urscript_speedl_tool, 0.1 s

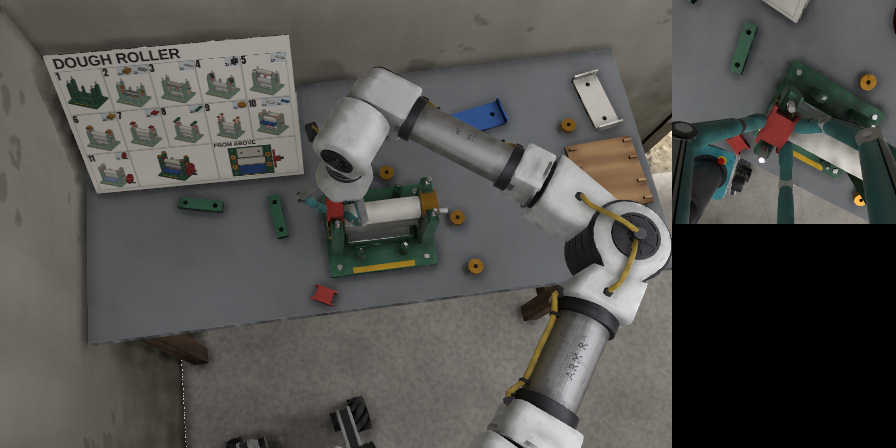R 4 1016 367, -4 100 4, 99 4 12, 27, tips 0 -27 200, 13 10 200, -13 10 199. Base. Camera 1179, 0 95 31, 100 0 0

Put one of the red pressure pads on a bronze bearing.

speedl(in_tool([-0.001, 0.002, 0.032, 0.00, 0.00, 0.00]), a=5)
rq_move(237)
set_thumb([0.000, 0.000, 0.000])
set_index([0.000, 0.000, 0.000])
set_middle([0.000, 0.000, 0.000])
set_base([0.000, 0.000, 0.00])
